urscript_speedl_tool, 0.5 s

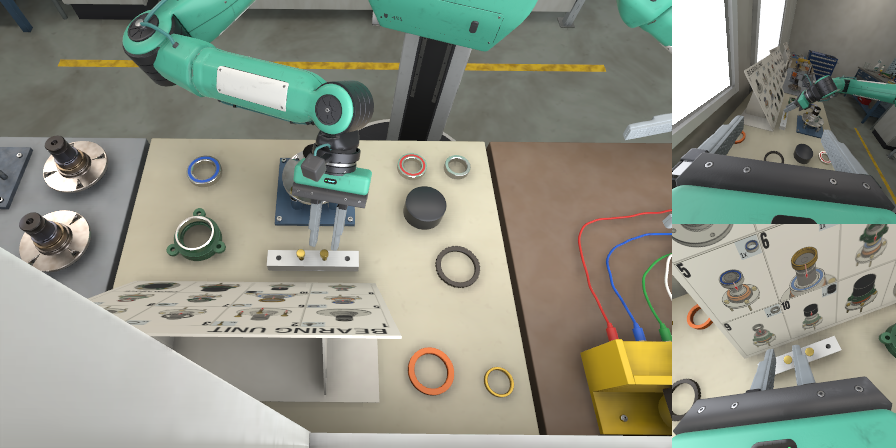R -15 619 293, -13 78 -61, -98 0 20, 24. L 373 410 280, -97 24 -7, -8 -3 100, 110. Camera 717, 0 89 46, 100 0 0

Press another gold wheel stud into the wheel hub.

speedl(in_tool([-0.025, 0.003, 0.035, 0.00, 0.00, 0.00]), a=5) # right
rq_move(190) # right
speedl(in_tool([0.000, 0.001, 0.000, 0.00, 0.00, 0.00]), a=5) # left
rq_move(0) # left
